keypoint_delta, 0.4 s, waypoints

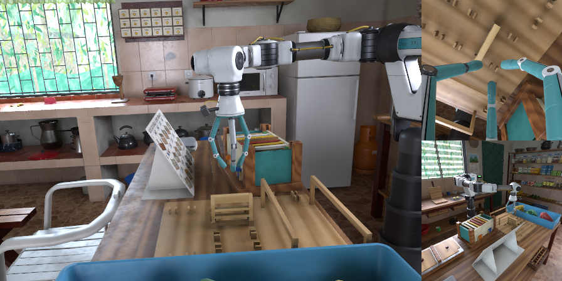R 49 306 855, 2 100 0, -6 0 100, 35, tips 0 -24 200, 21 12 200, -21 12 200. Base. Camera 496, -1 26 97, 100 4 0

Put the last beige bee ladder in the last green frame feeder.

R497585476495499500496500500t500500500i500500500m500500500 B500500500
